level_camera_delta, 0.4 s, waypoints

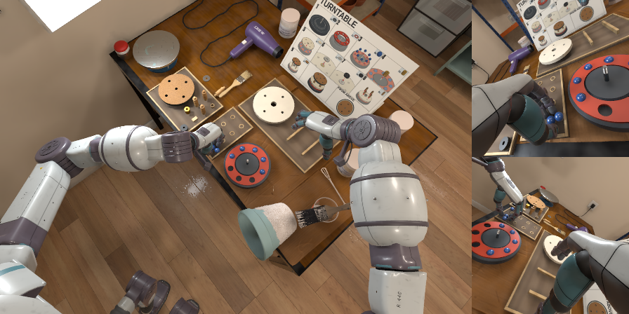R 239 792 345, 0 100 0, -61 0 80, 119, tips 21 -14 151, 30 130 153, 6 130 154. L -100 913 371, 0 100 0, -51 0 -86, 20, tips 21 -39 153, 34 -79 154, 9 -79 154. Base. Camera 1695, -1 94 34, 100 1 0

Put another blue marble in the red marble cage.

R500500500t501500500i500500500m500500500 L500501499500500500494t500497500i500504500m500504500 B500500500
